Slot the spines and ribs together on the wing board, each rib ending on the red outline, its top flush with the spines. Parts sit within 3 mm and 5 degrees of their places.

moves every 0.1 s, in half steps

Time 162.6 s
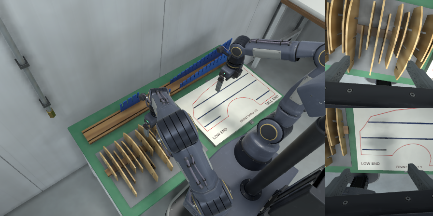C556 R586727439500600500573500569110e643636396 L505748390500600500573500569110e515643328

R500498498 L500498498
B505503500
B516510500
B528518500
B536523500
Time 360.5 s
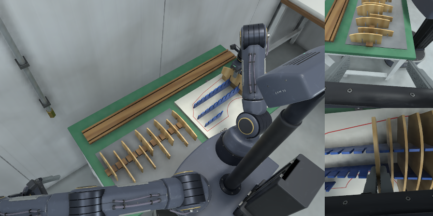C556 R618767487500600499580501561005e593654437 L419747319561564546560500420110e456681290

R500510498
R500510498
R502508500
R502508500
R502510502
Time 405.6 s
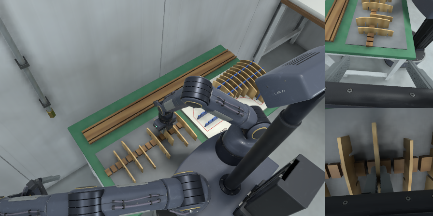C556 R516792409500600500580500560005e536665377 L418747319561564546560500420110e456681290

R502462500
R502450502
R505438505
R511432508e535464477
R530436525e538462494
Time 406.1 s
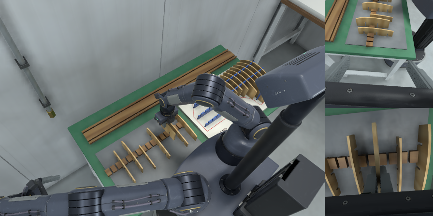C556 R517776410499600500580501560005e544656373 L418747319561564546560500420110e456681290

R551444539e542460515
R569454551e543462531
R578464557e541466539
R582470558e541470541
R584472560e542474541
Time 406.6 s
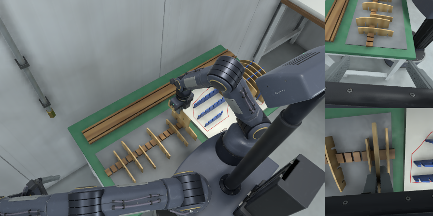C556 R537766425499600500580501560005e556645381 L418747319561564546560500420110e456681290

R585476562e539478547
R583482564e537484550
R581490564e532490552
R582498560e530496553
R584502560e529498557
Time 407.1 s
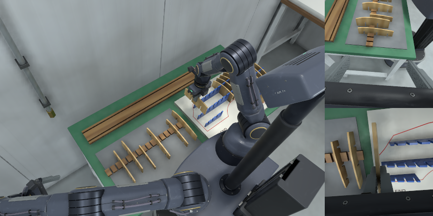C556 R559763442499600499580501560005e567641395 L418747319561564546560500420110e456681290

R582504560500498500500e529502557
R583502562
R582498560
R583496562
R585496564
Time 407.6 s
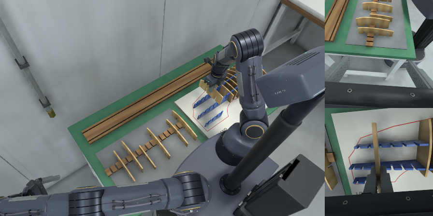C556 R581763458499600499580501561005e577641410 L418747319561564546560500420110e456681290

R579498563
R572502556
R560502545e513516537
R550504537
R534512525
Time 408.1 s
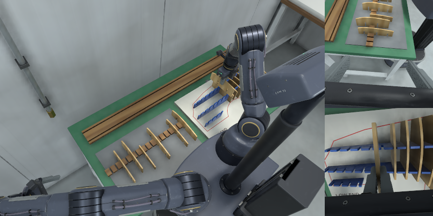C556 R597764471499600499580501561005e584645422 L418747319561564546560500420110e456681290

R518520512
R508522502
R504518499
R502512498
R502504498
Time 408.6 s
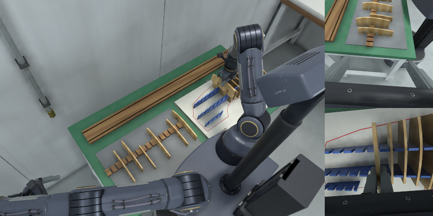C556 R599769472500600499580501561005e584648427 L419747319561564546560500420110e456681290

hold
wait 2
R502500498500502500500
R505502497
R505506497
R504510499
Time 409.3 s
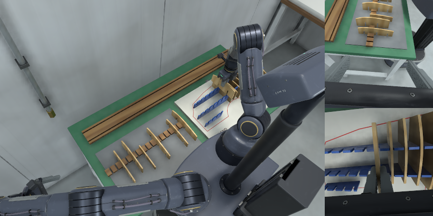C556 R599769472500600500580501560005e585648427 L419747319561564546560500420110e456681290

R502512498
R502512498
R502510500
R500508500
R500508498
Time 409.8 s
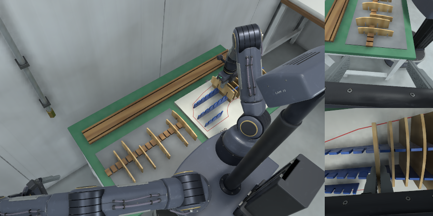C556 R599773471500600499580501560005e584650429 L419747319561564546560500420110e456681290

R503510496
R502510498
R500510500
R500510500
R502510500
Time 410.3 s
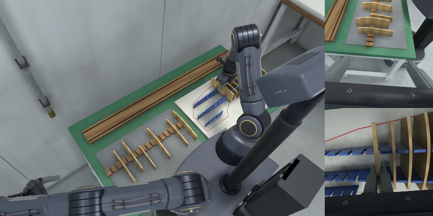C556 R599775471500600499580501560005e584651431 L419747319561564546560500420110e456681290

R504510501
R504510499
R502508500
R502508500
R502506502
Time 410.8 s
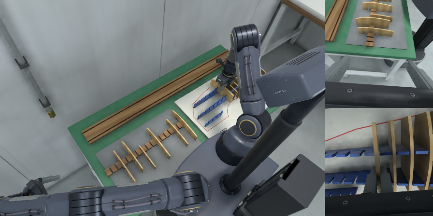C556 R599778472500600499580501560005e584653433 L419747319561564546560500420110e456681290

R502504502
R500502500
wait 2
R502500498
hold
R502502498
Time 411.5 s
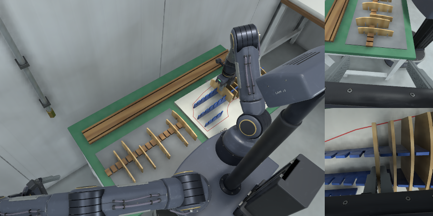C556 R599779472500600500580501560005e584654433 L419747319561564546560500420110e456681290

R505502497
R505506497502500500500
R503508496
R502508498
R502508498
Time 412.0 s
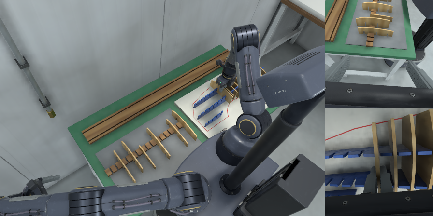C556 R599781471500600500580500560005e585654434 L419747319561564546560500420110e456681290

R500510498
R500512498
R501512496
R501512496
R501512496
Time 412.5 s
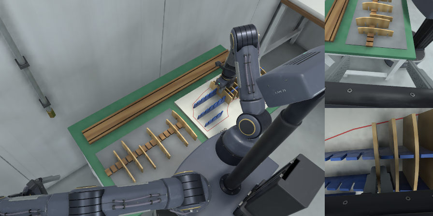C556 R599784471500600501580500560005e585656436 L419747319561564546560500420110e456681290

R501512496
R500512498
R500512498
R502512500
R502512500
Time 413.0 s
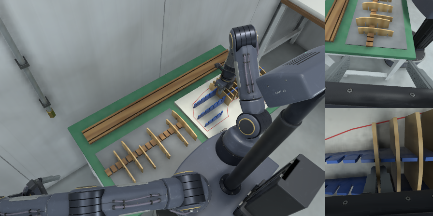C556 R599787471500600500580500560005e585658439 L419747319561564546560500420110e456681290

R502508500
R504504499
R504502499
R502504498
R503506496
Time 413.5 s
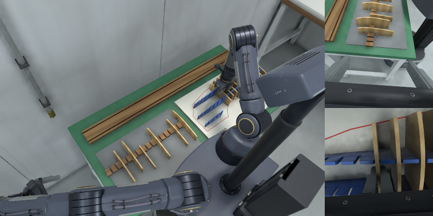C556 R599789471499600500580500560005e586659440 L419747319561564546560500420110e456681290

R503506496
R501506496
R501508496
R500510498
R502500498
hold
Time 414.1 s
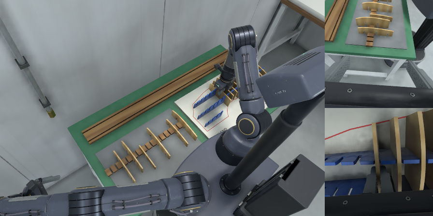C556 R599789471500600500580500560005e585660440 L418747319561564546560500420110e456681290

hold
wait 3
R503500496500500500514
R503500496500500500511
hold
hold
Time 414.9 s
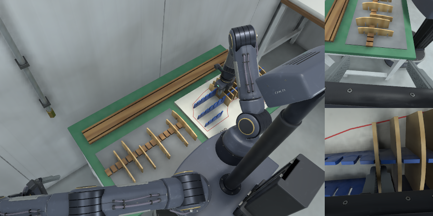C556 R599789471500600500580500560015e585660440 L419747319561564546560500420110e456681290

hold
hold
R500496502
R502484502
R502468500
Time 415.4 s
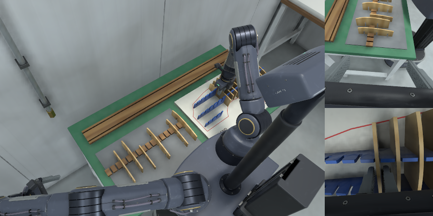C556 R599786471500600500580500560016e585659439 L419747319561564546560500420110e456681290

R500454498
R493450493
R475456481
R456472464500500500505
R434488445
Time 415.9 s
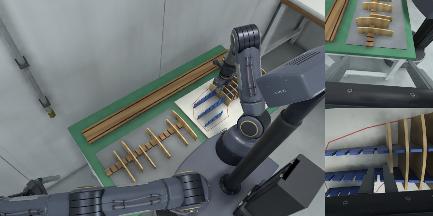C556 R592776466500600501580500560016e583650429 L419747319561564546560500420110e456681290

R422498433
R418502430e446490454
R420504432e444494454
R422502435e449496451
R422500435e452496445
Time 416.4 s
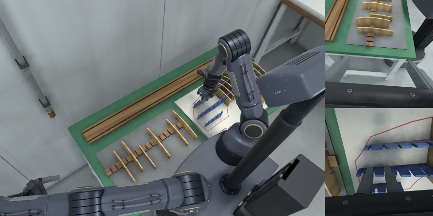C556 R569777447500600501580499560021e569647415 L418747319561564546560500420110e456681290

R420500434e451500441
R418500432e450504437
R420502434e454506435
R420502432498500502505e455508430
R422498431e460508426
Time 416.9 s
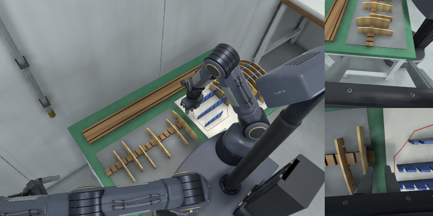C556 R549777431500600500580500560021e556648397 L418747319561564546560500420110e456681290

R422496431500500502503
R422498433
R422502433
R421502437
R417500438
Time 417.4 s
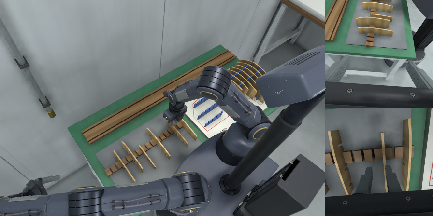C556 R525777411500600500580500560024e548652377 L418747319561564546560500420110e456681290

R415500438e476532428
R417500438498498500503
R419500438
R423502439500500502504
R419502436
